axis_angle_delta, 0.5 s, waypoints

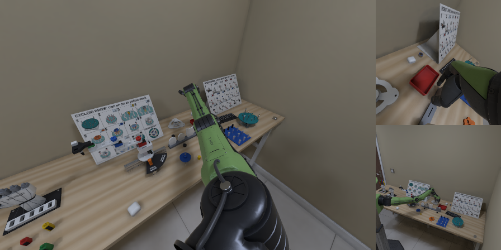R 477 -715 138, 5 8 -100, -17 -98 -9, 18, tips 15 23 124, 15 70 126, 6 44 74, -10 40 66. Base. Head -55 38. Camera 100 -71 619, 45 -65 -62, -82 -57 0

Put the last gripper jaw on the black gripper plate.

position: -6.7 -4.5 -2.5; rotation: -0.39 0.28 -0.88 10.5; gripper: 1.8; thumb: 0.0 0.0 0.0; index: 0.0 0.0 0.0; middle: 0.0 -0.1 -0.1; ring: 0.0 0.0 0.0
base: 0.0 0.0 0.0
head: 0.1 0.0
